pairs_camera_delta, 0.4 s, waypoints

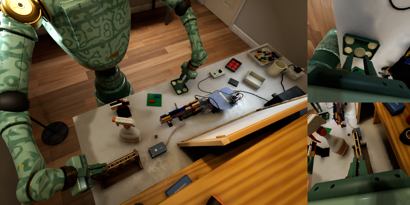R -193 249 577, 55 13 82, 45 79 -42, 5. L 187 -142 1001, -33 57 75, 39 81 -44, 30. Base. Camera 855, 5 -50 -87

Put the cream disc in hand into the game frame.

R: position x=+2 y=+5 z=+12 rotation rx=-0.2 ry=-0.1 rz=+1.0 grip=-5 | L: position x=+0 y=+0 z=+0 rotation rx=-0.1 ry=+0.2 rz=+0.4 grip=-6 | base forward=+0 left=+0 turn_left=+0.0
